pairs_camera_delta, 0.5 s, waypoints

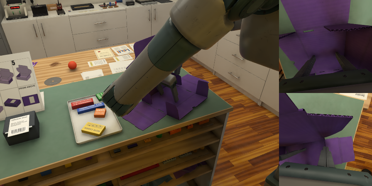R 210 -117 1205, -4 79 61, 89 -25 38, 0. L 154 15 1140, 30 62 73, -70 -37 61, 88. Base. Camera 662, -3 -84 -55

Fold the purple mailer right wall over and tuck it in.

R: position x=+3 y=+16 z=+11 rotation rx=-0.4 ry=+0.3 rz=-0.4 grip=+5 | L: position x=+1 y=+14 z=+7 rotation rx=-0.5 ry=-0.2 rz=+0.6 grip=+1 | base forward=+0 left=+0 turn_left=+0.0
